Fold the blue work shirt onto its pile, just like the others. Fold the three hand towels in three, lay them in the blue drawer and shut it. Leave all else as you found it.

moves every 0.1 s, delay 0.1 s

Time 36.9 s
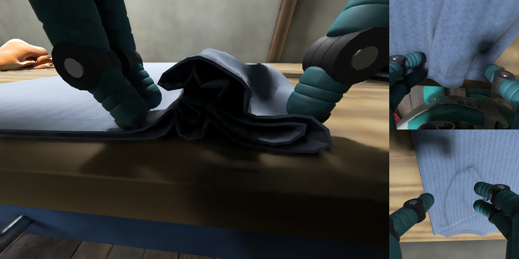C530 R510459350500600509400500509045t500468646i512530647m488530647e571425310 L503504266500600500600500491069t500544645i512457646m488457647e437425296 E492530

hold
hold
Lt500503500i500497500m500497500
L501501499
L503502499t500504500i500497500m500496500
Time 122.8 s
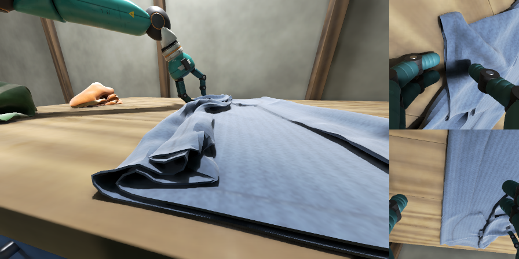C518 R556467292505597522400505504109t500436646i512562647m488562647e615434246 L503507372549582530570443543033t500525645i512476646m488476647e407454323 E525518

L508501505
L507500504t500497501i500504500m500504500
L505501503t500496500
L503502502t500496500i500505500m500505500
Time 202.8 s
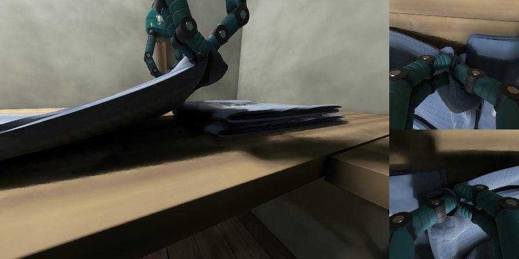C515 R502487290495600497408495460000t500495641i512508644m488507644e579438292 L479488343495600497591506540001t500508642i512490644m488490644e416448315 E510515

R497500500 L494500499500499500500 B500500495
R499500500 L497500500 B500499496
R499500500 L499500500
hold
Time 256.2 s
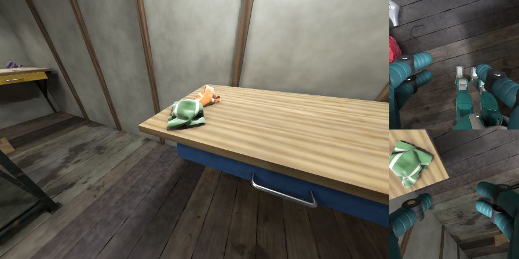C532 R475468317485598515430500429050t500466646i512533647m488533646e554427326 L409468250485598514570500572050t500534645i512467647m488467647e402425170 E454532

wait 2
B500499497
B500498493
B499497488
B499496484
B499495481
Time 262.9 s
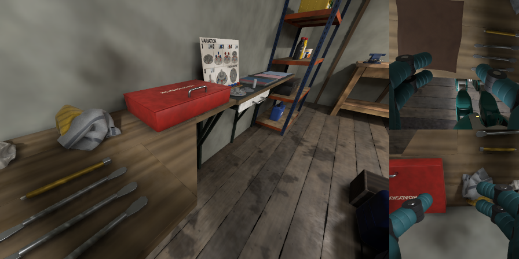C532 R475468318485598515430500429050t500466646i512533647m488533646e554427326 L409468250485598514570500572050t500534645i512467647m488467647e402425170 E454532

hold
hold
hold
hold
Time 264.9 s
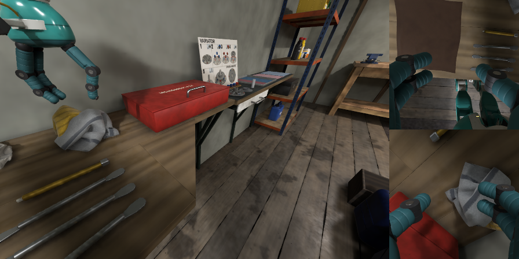C532 R432523321499600503401500487054t500464646i512535647m488535646e506455318 L409467250485598514570500572050t500534645i512467647m488467647e402425170 E454532

R483522501499508500500
R492510501
hold
R500500500500500501500
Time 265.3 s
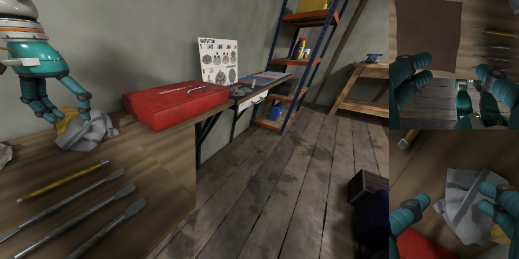C532 R424534321501600500400501500054t500464646i512535647m488535646e496465310 L409468250485598514570500572050t500534645i512467647m488467647e402425170 E454532

R500499500
R500502501t500501500i500499500m500499500
R502512502
R504524504i500499500m500500501
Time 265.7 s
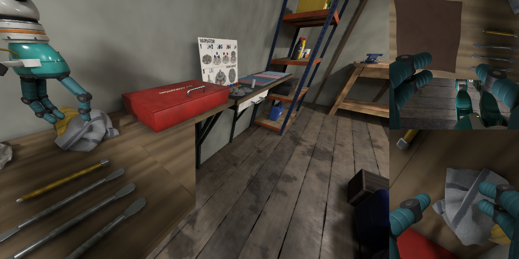C532 R424534322500600500400500500054t500464646i512535647m488535646e497465311 L409468250485598514570500572050t500534645i512467647m488467647e402425170 E454532

R505530505t500505500i500496500m500497500
R504528505t500502500i500498500m500498500
R502517502t500505499i500496499m500495499
Rt500499500i500501500m500499500
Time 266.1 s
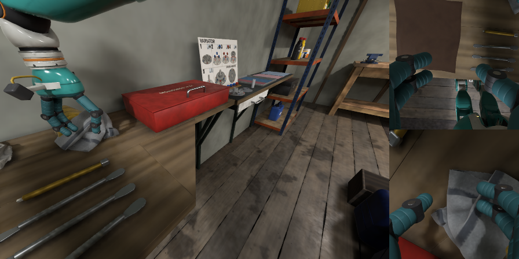C532 R426544323500600500400500500050t500466646i512533647m488534647e497471311 L409468250485598514570500572050t500534645i512467647m488467647e402425170 E454532

Ri500501500
hold
Rm500501500
R500502501
R500504501
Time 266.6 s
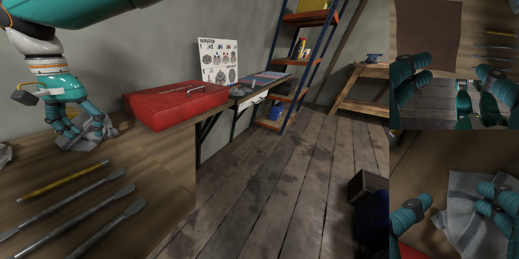C532 R426547323500600500400500500049t500466646i512533646m488532647e498472311 L409468250485598514570500572050t500534645i512467647m488467647e402425170 E454532

R500505500
R500505500
R500506500
R500506500
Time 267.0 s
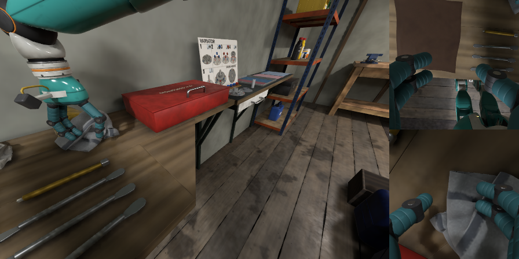C532 R426549324500600500400500500049t500466646i512533646m488533647e497473311 L409468250485598514570500572050t500534645i512467647m488467647e402425170 E454532

R500506500
R499505500
R499505500
R500506499
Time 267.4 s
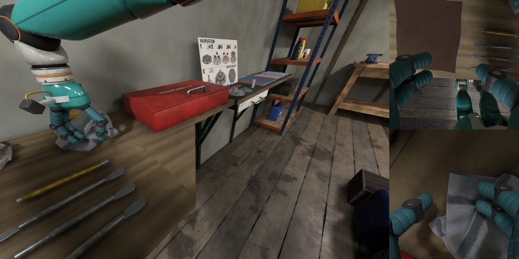C532 R426552324500600500400500500049t500466646i512533646m488533647e497475310 L409468250485598514570500572050t500534645i512467647m488467647e402425170 E454532

R500506499
R500505500
R500505500
R500506500
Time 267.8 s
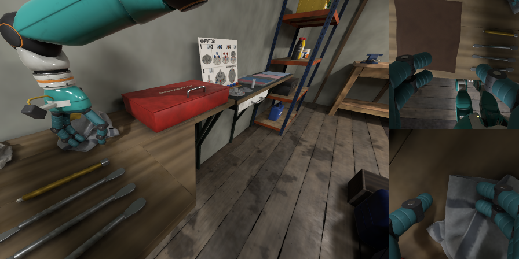C532 R426554323500600500400500500049t500466646i512533646m488533647e496477309 L409468250485598514570500572050t500534645i512467647m488467647e402425170 E454532

R500506500
R500506500499500501500
R500505500
R500500500500500500500
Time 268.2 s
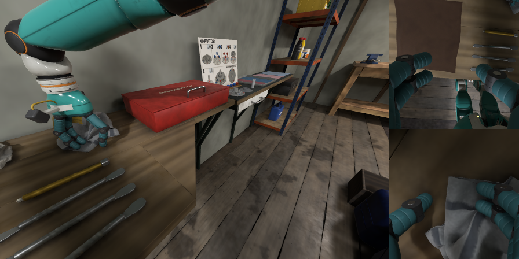C532 R426556323499600499400499500049t500466646i512533646m488532646e496478309 L409468250485598514570500572050t500534645i512467647m488467647e402425170 E454532

hold
Ri500501501m500501501
hold
hold
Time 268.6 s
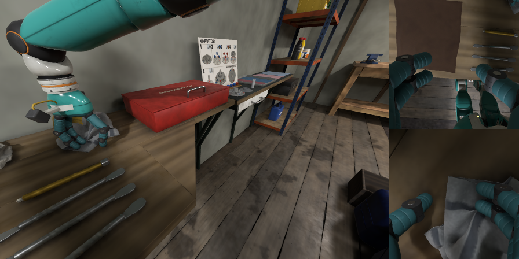C532 R425556323499600499400499500049t500466646i512532646m488532646e497478309 L409468250485598514570500572050t500534645i512467647m488467647e402425170 E454532

Rm500501500
hold
R500501500
R500502500m500502500
hold
R501502500i500502500
R501503500
hold
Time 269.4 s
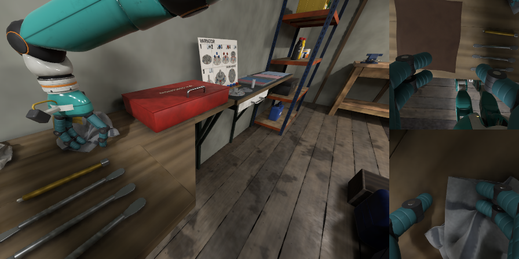C532 R426556323499600499400499500049t500466646i512533647m488533647e497478309 L409468250485598514570500572050t500534645i512467647m488467647e402425170 E454532

hold
Rt500501500i500501500m500501500
R500502500t500506499i500496500m500496500
Rt500502500i500498500m500497500
R500503500t500507499i500495500m500494500
Rt500501500i500497500m500497500
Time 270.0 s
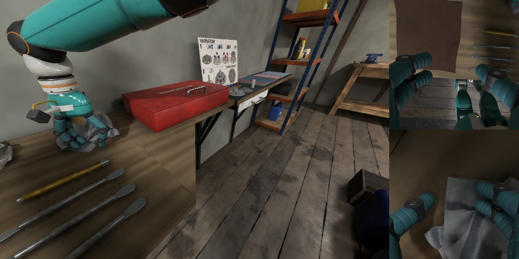C532 R425556323499600500400499500045t500470645i512531646m488532646e497478309 L409468250485598514570500572050t500534645i512467647m488467647e402425170 E454532

Rt500505499i500497500m500496500
R501502500t500512497i500491498m500491498
Rt500502500i500499500m500498500
Rt500510498i500491499m500491499
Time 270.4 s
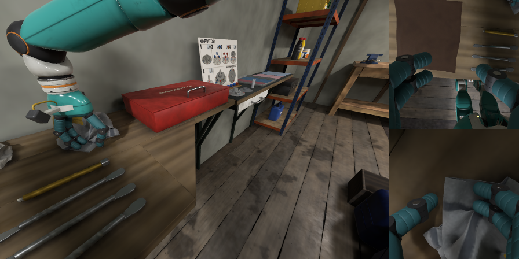C532 R425556324498600500400498500039t500473645i512529646m488529646e496479309 L409468250485598514570500572050t500534645i512467647m488467647e402425170 E454532

R501502500t500495502i500500501m500500501
Rt500498501i500498501m500498501
Rt500501500m500499500
R500503500t500512497i500493499m500493499
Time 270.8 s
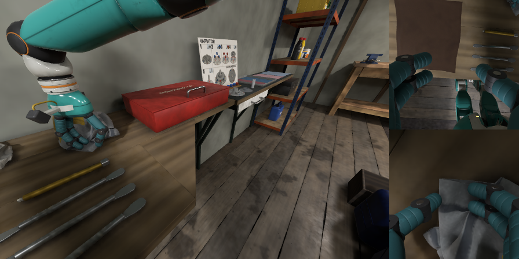C532 R425557324499600500400499500029t500477645i512523646m488524646e496479309 L409468250485598514570500572050t500534645i512467647m488467647e402425170 E454532

Rt500517494i500489497m500488497
Rt500517493i500487496m500486496
Rt500513495i500489497m500488497
R501502500500500501500t500506499i500494499m500493499
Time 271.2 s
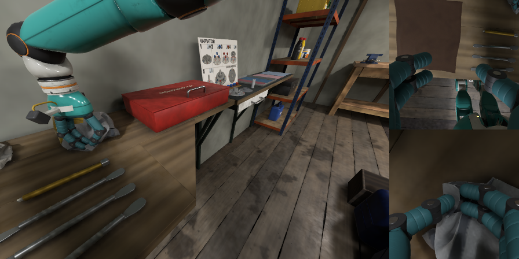C532 R425557324499600499400499500005t500492640i512514643m488515643e496479308 L409468250485598514570500572050t500534645i512467647m488467647e402425170 E454532

Rt500501502i500498501m500497501
R500502500500500501500
R500503500500500501500t500500502i500498501
R500504500t500502500i500497500m500496499
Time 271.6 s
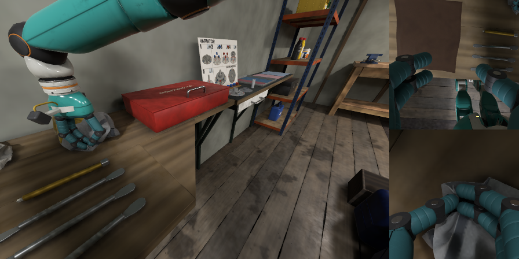C532 R425557324497600500400497500000t500496640i512510643m488510644e497479309 L409468250485598514570500572050t500534645i512467647m488467647e402425170 E454532

R500504500499500501500t500505499i500495499m500494498
R500503500499500502500t500509496i500492497m500491497
Rt500514493i500488495m500488495
R500503500500500501500t500517490i500485493m500486494
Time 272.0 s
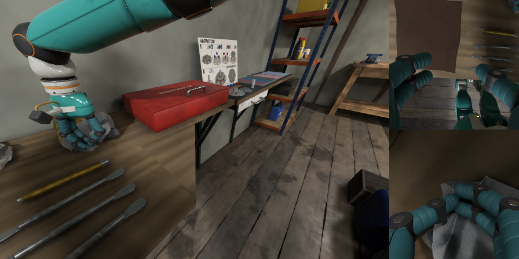C532 R425557324495600499400495500000t500497640i512508644m488507643e498479311 L409468250485598514570500572050t500534645i512467647m488467647e402425170 E454532

R499503499500500501500t500518489i500483493m500484493
R499503499500500501500t500518489i500483492m500485493
R500502499500500501500i500483492m500486493
R501502500t500514491i500485493m500489495
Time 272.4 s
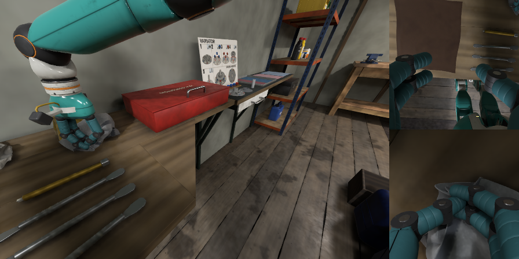C532 R425557323494600500400494500000t500504638i512503642m488499641e499479311 L409468250485598514570500572050t500534645i512467647m488467647e402425170 E454532

Rt500515491
hold
R500502500i500490496m500491496
Rt500512492i500490496
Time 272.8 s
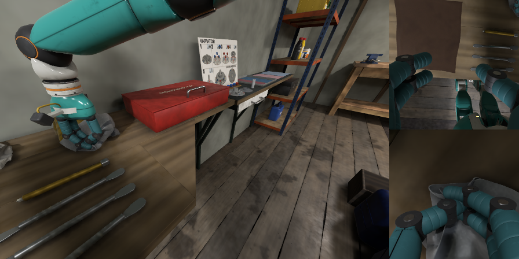C532 R425558323493600500400493500000t500509637i512496640m488496640e499479312 L409468250485598514570500572050t500534645i512467647m488467647e402425170 E454532

Rt500512492i500489495m500489495
R500502500t500513492i500488494m500487494
hold
Rt500513492i500488494m500487494
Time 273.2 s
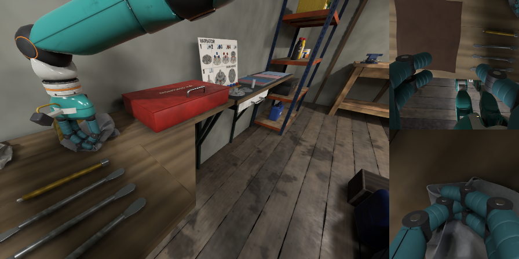C532 R425558323493600500400493500000t500511637i512494640m488495640e499479312 L409468250485598514570500572050t500534645i512467647m488467647e402425170 E454532

R500499500
R500493500500500499500t500513491
R501486500500500498500t500514490i500489494m500487493
R501477499500500496500m500486492
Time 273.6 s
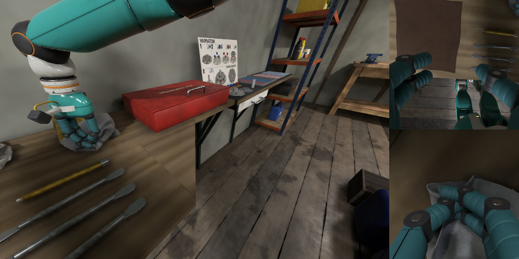C532 R425556323494600500400494500000t500512638i512492640m488495641e499478312 L409468250485598514570500572050t500534645i512467647m488467647e402425170 E454532

R502472497500500496500i500489494
R502470496500500497500
R500503500500500500500 L500500500
R499516502i500489493
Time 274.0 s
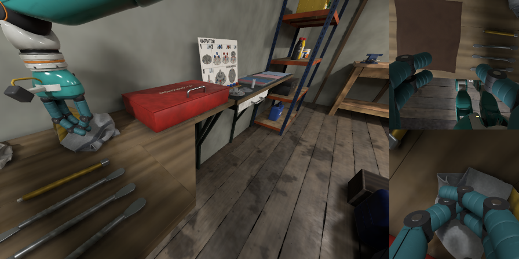C532 R425545323498600500400498500000t500512638i512492640m488494641e499472312 L409468250485598514570500572050t500534645i512467647m488467647e402425170 E454532

Rt500483507i500512506m500510505
R498497501
Rt500484507
Rt500485508
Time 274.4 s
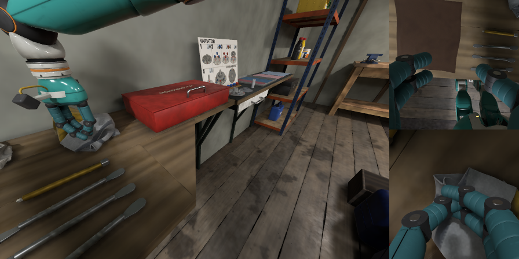C532 R425549323498600500400498500000t500508639i512494642m488496643e498474312 L409467250485598514570500572050t500534645i512467647m488467647e402425170 E454532

R500495500t500485507i500511505m500510504
R500488501500500499500i500509504m500508503
R500481503t500481506i500516504m500515503
R500479503500500498500t500478506i500514504m500517504
